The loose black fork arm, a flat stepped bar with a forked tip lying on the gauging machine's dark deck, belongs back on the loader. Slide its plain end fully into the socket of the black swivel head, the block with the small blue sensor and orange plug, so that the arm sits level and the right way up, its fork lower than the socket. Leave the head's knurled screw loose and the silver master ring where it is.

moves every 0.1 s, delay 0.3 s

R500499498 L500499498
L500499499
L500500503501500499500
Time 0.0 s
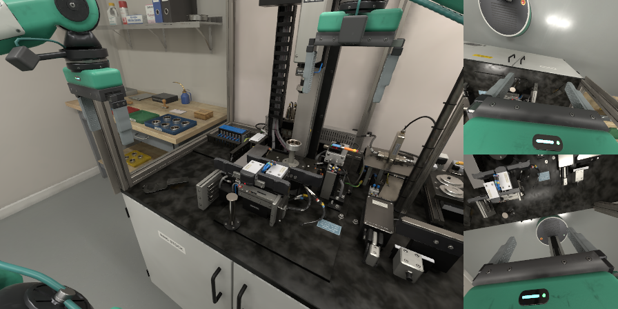C530 R549528353501600500584499446110e588514278 L436548354500600500416500554110e367518296

L500502509503500498500
L499503515506500497500e498505502
L498505523508499495500e497506501
L497506530510499494500e496509503
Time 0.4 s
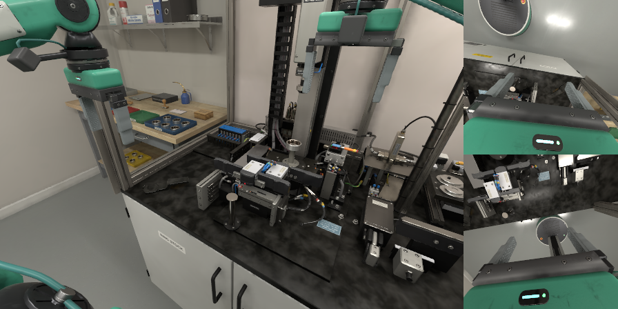C530 R548528353501600500584499446110e587514279 L436549356502600501416501554110e367519297

L495507537512500494500e495512506
L493508544515500494500e495514507
L491509550517500494500e494517507
L488509555519501495500e494519508
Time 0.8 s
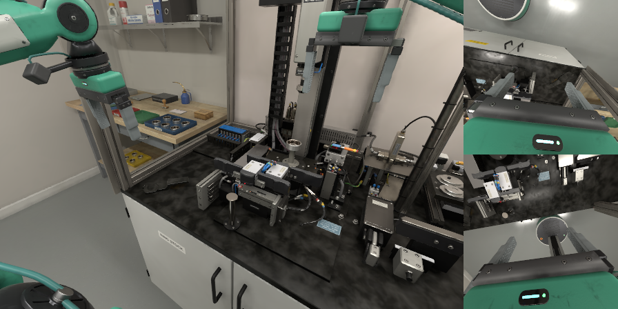C530 R548528353501600500584499446110e587514279 L434552369510598515416500554110e365523298

L485509560521502496500e494520509
L483509563524503498500e494522509
L480509564526503500500
L479509565527504502500
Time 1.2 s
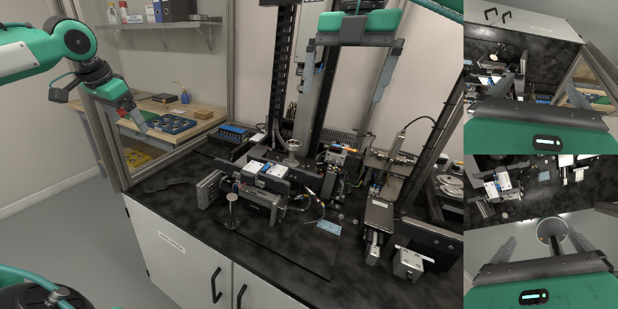C530 R548528353501600500584499446110e588514278 L430556390516592537416494554110e363528300

L479509565528506505500
L480509562529508509500e498527515
L482509558530509512500e499530516
L486510554531511516500e501529517
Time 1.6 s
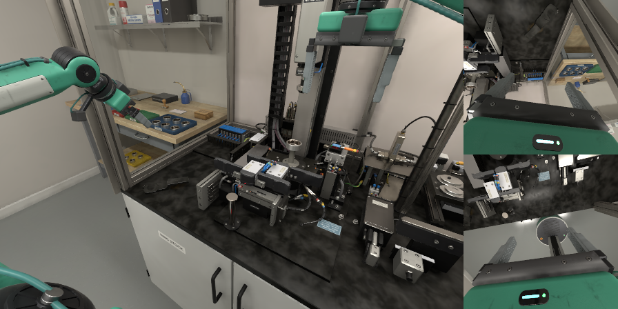C530 R549528353501600500584499446110e588514278 L420561421519570569420470552110e361540306

L491512549531513521500e503531519
L498513543531515525500e506530522
L505515536530517529500e508529523
L512518529529518532500e509526522
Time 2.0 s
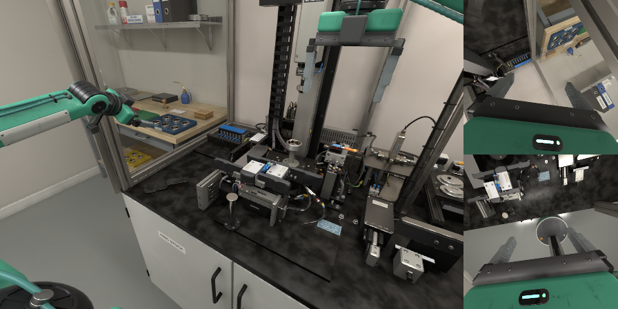C530 R549528353501600500584499446110e588514278 L414566443519543588436437545110e361549311

L520520522528519535500e511523523
L528525515525521537500e513520524
L534530509523523538500
L538535503522524538500
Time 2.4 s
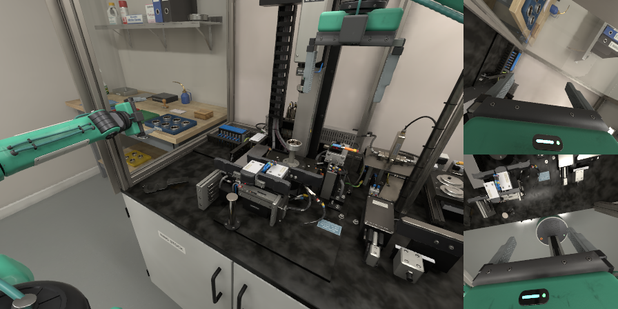C530 R549528353501600500584499446110e588514278 L418574459533512594489402516110e365563321

Re497501502 L540540497520526538500e518512524
L538545492518527538500e518507524
L539550486519532542500e521504526
L532553483515531540500e521501525
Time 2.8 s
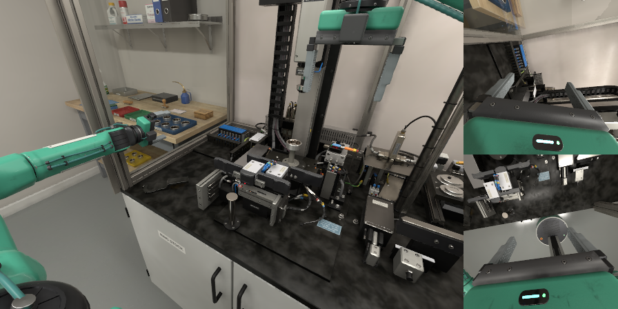C530 R549528353501600500584499446110e588513278 L432589462558510581541410482110e370569330

Re497500502 L518551482511528536500e520498521
L508547481508528534500e519496520
L499543481506527532500e518495519
L491538482505525531500e517495517
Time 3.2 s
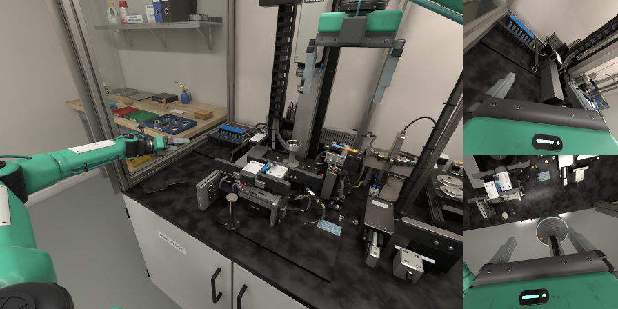C530 R549529353501600500584499446110e588514278 L445609457576531558564448444110e376571337

Re496501502 L485532484503522528500e517493515
L480526486501520526500e517492514
L478519488500518523500e516492512
L477514490500515521500e514493512
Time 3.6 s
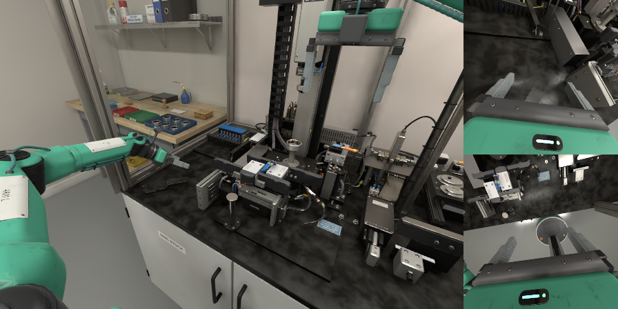C530 R548528353501600500584499446110e588513278 L442629449569566530551485415110e384567345

L478509492499513518500e513493509
L480505493499510514500e511495509
L485503494499507511500
L489501495499505508500
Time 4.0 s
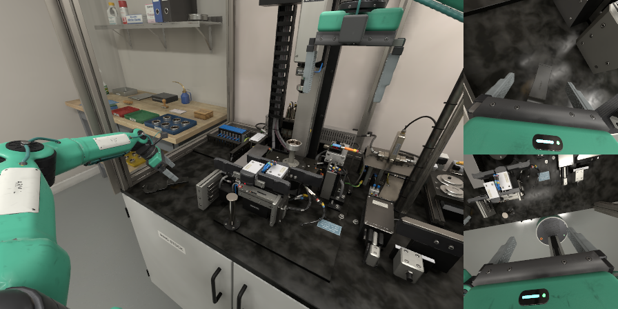C530 R548528353501600500584499446110e588513278 L433636445551585515531498405110e389564348

L494499497
hold
L500499498500500501500
hold
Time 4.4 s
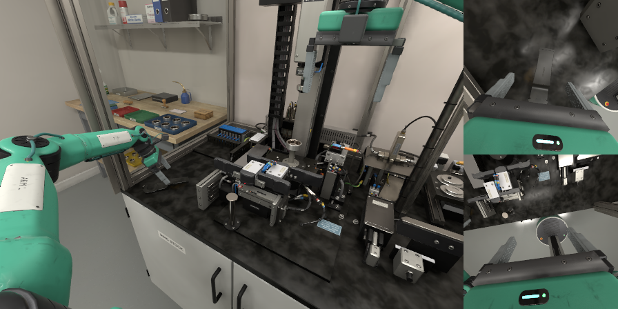C530 R548528353501600500584499446110e588513278 L427637444542590510524500403110e390562349

hold
hold
hold
L501497498
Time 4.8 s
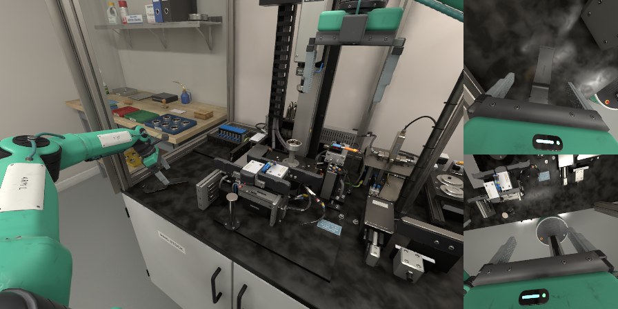C530 R548528353501600500584499446110e588513278 L427638444541591510524500403110e390562349

L501496497
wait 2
L500498498
hold
L500500498500500500484
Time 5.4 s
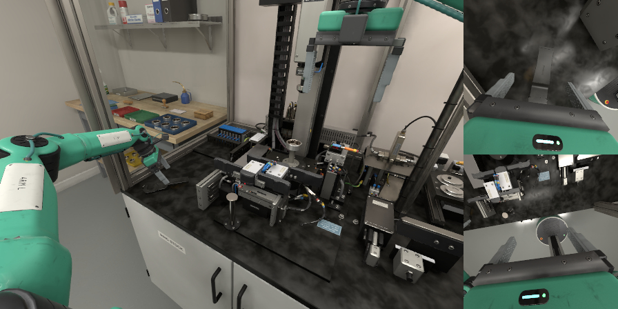C530 R548528353501600500584499446110e588513278 L428637443541591510524500403110e390562349

L499504497
L499509496500500500460
L499516496e502512502
L499519496
L498519497
L500514498
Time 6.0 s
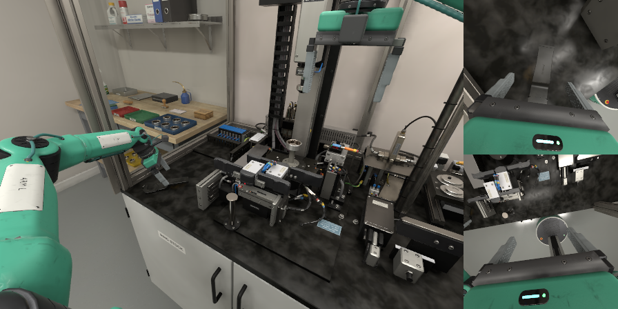C530 R548528353501600500584499446110e588513278 L427640443541591510524500403110e389564349

L501509498501500500500
L500504498
hold
hold
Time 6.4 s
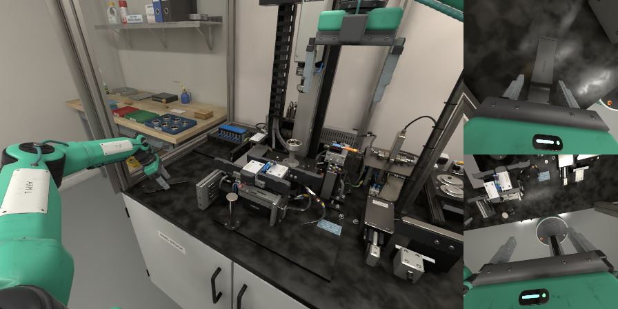C530 R548528353501600500584499446110e588513278 L427648442541591510524500403070e390567349

L501498499500500500460
L501498499500500500460
L501498498500500500460
L500499498500500500460
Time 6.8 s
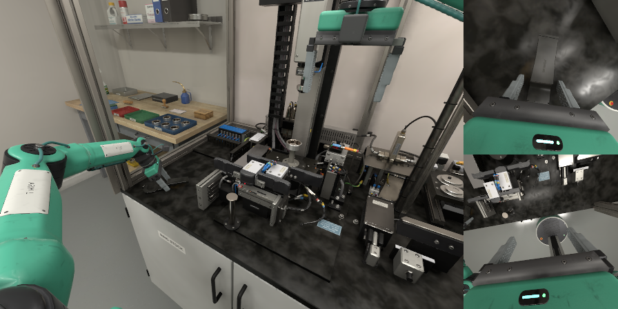C530 R548528353501600500584499446110e588513278 L427649442541591510524500403070e390567350

L500499498500500500490
L500499498500500500490
L500499498500500500490
hold
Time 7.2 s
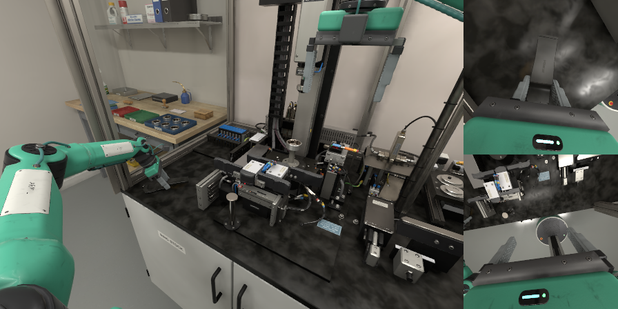C530 R548528353501600500584499446110e588513278 L427649442541590510524500403046e390567350

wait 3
L500489498
L500478499
L501459499
L502443498
L503434497501498501500
L505432497500496501500
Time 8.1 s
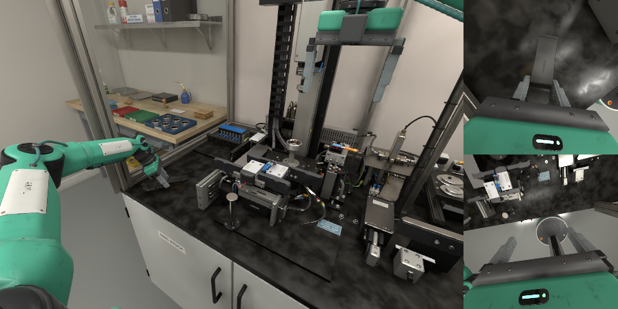C530 R548528353501600499584499446110e588513277 L427644442541591510524500403046e388565348

L507432498500495501500e500482499
L510434498499495501500
L519438494500495501500
L530445490500495501500
